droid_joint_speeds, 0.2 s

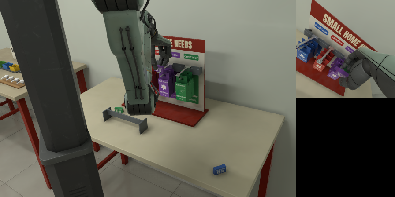R joints -66 15 120 -20 -102 24, 337 461 1059, 0 0 -100, 84 54 -1, 37, tips 19 28 149, 30 84 150, 8 84 150, -13 49 80. Torso joints 745. Base. Camera -78 -659 1522, 26 84 -47, 94 -34 -9

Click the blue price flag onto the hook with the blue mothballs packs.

[0.18, 0.03, 0.28, 0.16, -0.22, -0.46, 0.65, 0.000, 0.000, 0.000, 0.000, 0.000, 0.000, 0.000, 0.000, 0.000, 0.000, 0.000, 0.000, 0.000, 0.000, 0.000, 0.00]
